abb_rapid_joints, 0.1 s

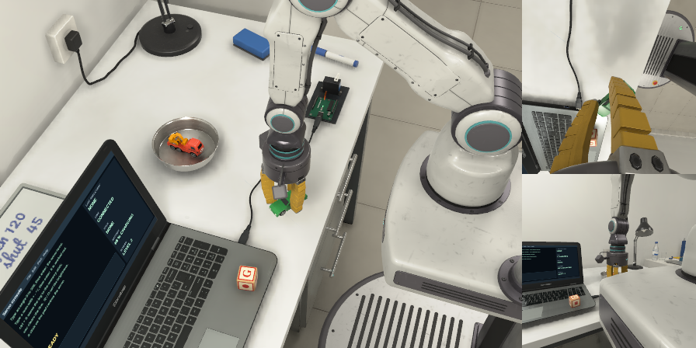R joints -8 46 131 3 72, 372 42 82, 0 0 -100, -90 -44 0, 36. Torso joints 530. Camera 134 768 1072, 24 -60 -77, -94 -34 -3
MoveAbsJ [-7.6,45.7,131.3,3.2,71.8], vmax, fine, tool0;
g_MoveTo 35.7;
Set_torso [530.0];

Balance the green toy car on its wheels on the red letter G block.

MoveAbsJ [-15.7,45.6,128.0,6.6,81.8], vmax, fine, tool0;
g_MoveTo 24.3;
